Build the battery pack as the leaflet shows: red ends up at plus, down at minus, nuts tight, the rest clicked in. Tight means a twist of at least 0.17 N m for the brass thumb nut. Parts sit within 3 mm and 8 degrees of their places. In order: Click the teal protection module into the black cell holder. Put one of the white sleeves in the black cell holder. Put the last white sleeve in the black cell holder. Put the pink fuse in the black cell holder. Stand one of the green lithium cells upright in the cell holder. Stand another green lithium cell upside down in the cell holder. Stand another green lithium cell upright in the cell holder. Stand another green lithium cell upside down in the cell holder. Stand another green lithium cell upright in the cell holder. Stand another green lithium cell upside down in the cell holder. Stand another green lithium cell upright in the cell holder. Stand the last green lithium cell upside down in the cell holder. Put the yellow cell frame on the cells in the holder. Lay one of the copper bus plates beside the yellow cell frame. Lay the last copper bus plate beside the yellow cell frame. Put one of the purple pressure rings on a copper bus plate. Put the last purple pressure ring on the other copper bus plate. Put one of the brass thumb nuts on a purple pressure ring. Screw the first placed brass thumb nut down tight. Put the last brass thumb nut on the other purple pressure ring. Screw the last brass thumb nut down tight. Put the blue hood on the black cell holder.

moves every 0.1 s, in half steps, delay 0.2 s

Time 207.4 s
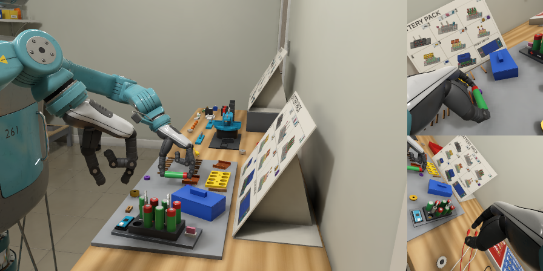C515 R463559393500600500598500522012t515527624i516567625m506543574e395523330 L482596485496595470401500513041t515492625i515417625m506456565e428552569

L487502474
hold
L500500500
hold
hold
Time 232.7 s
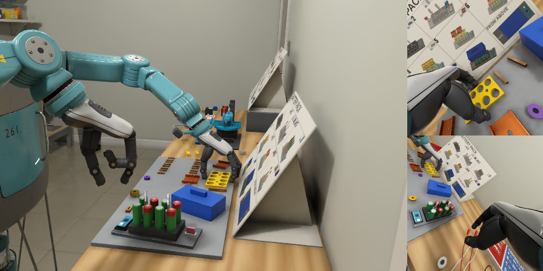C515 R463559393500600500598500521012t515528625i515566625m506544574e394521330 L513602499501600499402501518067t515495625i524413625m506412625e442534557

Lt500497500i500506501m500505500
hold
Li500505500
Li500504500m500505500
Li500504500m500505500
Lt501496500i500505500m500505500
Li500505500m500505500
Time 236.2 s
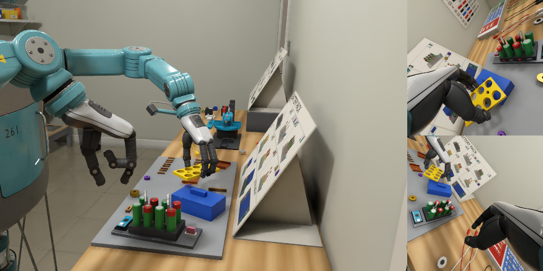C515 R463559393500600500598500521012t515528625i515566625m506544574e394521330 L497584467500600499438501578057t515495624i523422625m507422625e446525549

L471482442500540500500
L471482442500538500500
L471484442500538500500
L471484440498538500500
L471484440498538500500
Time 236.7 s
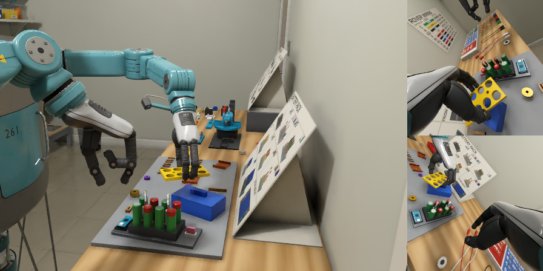C515 R463559393500600500598500521012t515528625i515566625m506544574e394521330 L489579452500600499469501595057t515495624i523422625m507422625e449526539

L471484440500538500500e506500438
L471486442500538500500e504498434
L471488442500538500500
L471498442500538500500
L475502446500534500500
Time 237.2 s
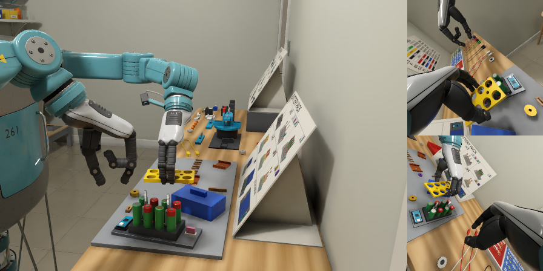C515 R463559393500600500598500521012t515528625i515566625m506544574e394521330 L482575436500600499503501600057t515495624i523422625m507422625e451528523

L484504466500522500500
hold
hold
L500500502
hold
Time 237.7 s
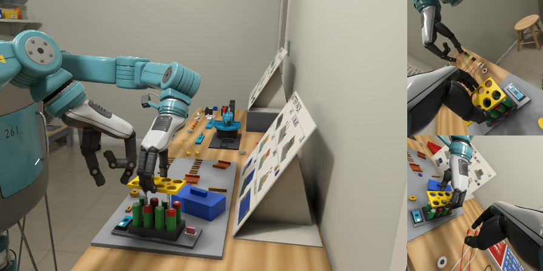C515 R463559392500600500598500521012t515528625i515566625m506544574e394521330 L477575426500600499527501596057t515495624i523422625m507422625e450530509

hold
hold
L499508496502496500500
L499518490502494498500
L499522492
L499520496
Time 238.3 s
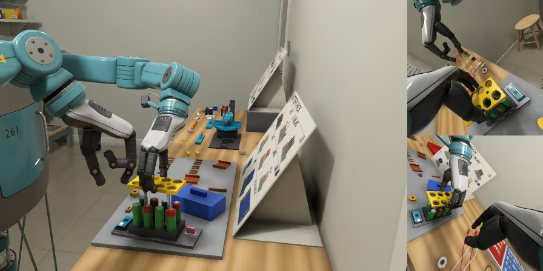C515 R463559393500600500598500521012t515528625i515566625m506544574e394521330 L477575426500600499526501597057t515495624i523422625m507422625e450530510

L500512500
L500506500
hold
hold
hold
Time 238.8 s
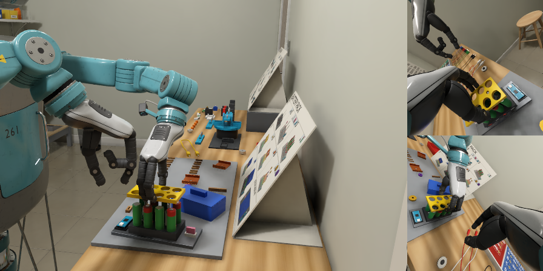C515 R463559393500600500598500521012t515528625i515566625m506544574e394521330 L476579425500600500524500597057t515495624i523422625m507422625e450532509

L500516500
L500532500
L500534500
L500524500
L500518500
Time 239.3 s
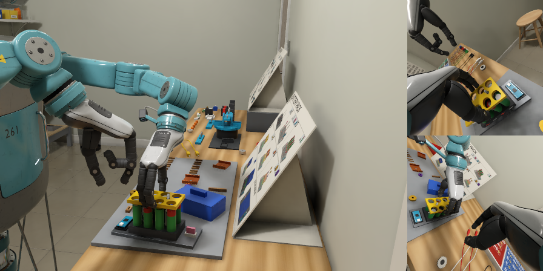C515 R463559393500600500598500521012t515528625i515566625m506544574e394521330 L476584425500600500524500597057t515495624i523422625m507422625e450534509

L500516500
L500510500
L500504500
hold
hold
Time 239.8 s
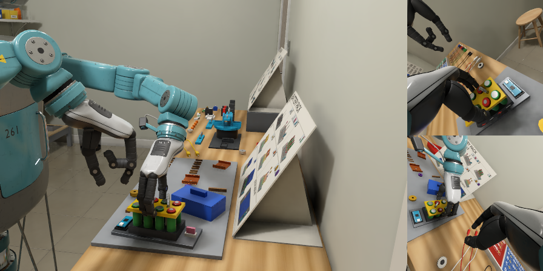C515 R463559393500600500598500521012t515528625i515566625m506544574e394521330 L476588425500600500524500597057t515495624i523422625m507422625e449537508

hold
Lt499498500i500501500m500501500
L500498500t499500500i500500501m500500501e502492498
Lt500501500i500499500m500499500
L500498500t500502500i500498500m500498500
Lt501502500i500497499m500498499
L502494502t500503500i500497500m500497500
L501474504500498500500t500502500i500492500m500492500
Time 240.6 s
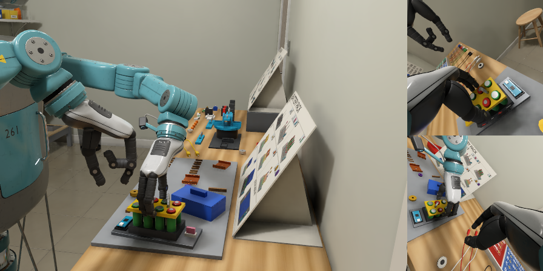C515 R463559393500600500598500521012t515528625i515566625m506544574e394521330 L476587425500600500524500597060t515496624i523421625m507421625e449536509

L503454508500494500500t500496500i500499500m500499500
L507450523500482500500t500494500
L513458538500468502500
L516470546500462502500t500494500m500501500
L518480547500462500500t500498500i500501500m500501500e502466563
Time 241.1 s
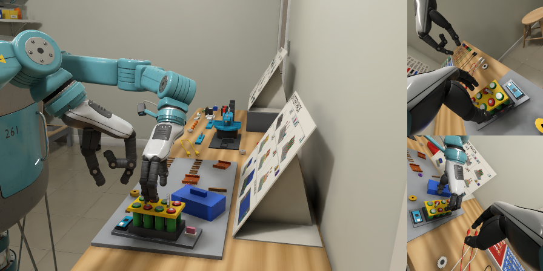C515 R463559392500600500598500521012t515528625i515566625m506544574e394521330 L478579428501600500515500599061t515494624i523418625m507418625e450531513

L516488546500462500500t500494500i500503500m500503500
L516492546500462500500t500499500i500501500m499500500
L514496548500462500500t500498500i500499500m500499500
L516496548500462500500
L516498546500462502500
